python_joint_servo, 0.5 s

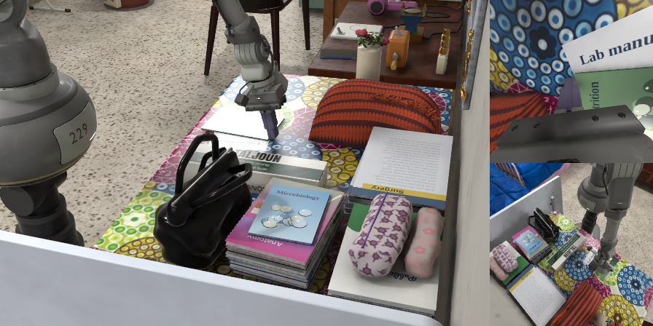R joints -33 70 8 85 -49 21 -5, 497 327 19, 22 -1 -97, -97 8 -22, 0. Torso joints 180. Camera 886 -980 769, -29 80 -52, 95 32 -4
arm.servo_j([-0.568, 1.230, 0.147, 1.481, -0.858, 0.372, -0.090])
arm.gripper.move(0.000)
torso.move(0.180)

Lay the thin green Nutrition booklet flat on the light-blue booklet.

arm.servo_j([-0.819, 1.167, 0.015, 1.659, -0.810, 0.302, 0.305])
